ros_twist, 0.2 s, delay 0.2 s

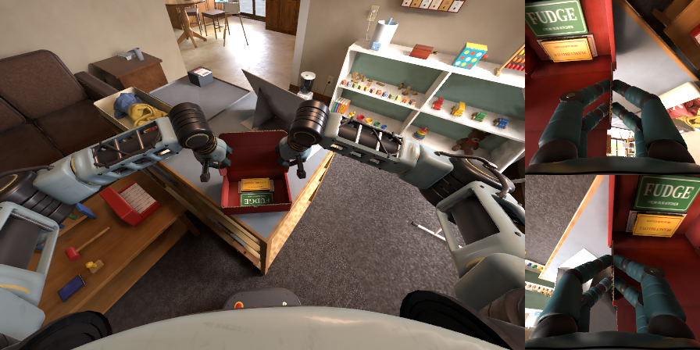R 509 -107 997, 41 3 -91, -8 100 -1, 0, tips 19 -6 130, 19 7 131, -19 7 132, -19 -6 131. L 510 116 997, 41 -3 -91, 8 100 1, 0, tips 18 5 131, 19 -8 131, -19 -9 130, -19 4 130. Base. Head -3 53. Camera 128 -4 1415, 60 -3 -80, -5 -100 0

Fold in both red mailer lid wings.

right_twist: {linear: {x: -0.005, y: 0.008, z: -0.004}, angular: {x: 0.04, y: -0.06, z: -0.15}}
right_gripper: {position: 0.000}
right_thumb: {thumb_x: 0.000, thumb_y: 0.000, thumb_z: 0.000}
right_index: {index_x: 0.000, index_y: 0.000, index_z: 0.000}
right_middle: {middle_x: 0.000, middle_y: 0.000, middle_z: 0.000}
right_ring: {ring_x: 0.000, ring_y: 0.000, ring_z: 0.000}
left_twist: {linear: {x: -0.006, y: -0.003, z: -0.003}, angular: {x: -0.03, y: -0.09, z: 0.16}}
left_gripper: {position: 0.000}
left_thumb: {thumb_x: 0.000, thumb_y: 0.000, thumb_z: 0.000}
left_index: {index_x: 0.000, index_y: 0.000, index_z: 0.000}
left_middle: {middle_x: 0.000, middle_y: 0.000, middle_z: 0.000}
left_ring: {ring_x: 0.000, ring_y: 0.000, ring_z: 0.000}
cmd_vel: {linear: {x: 0.000, y: 0.000}, angular: {z: 0.00}}
head: {pan: 0.00, tilt: 0.00}
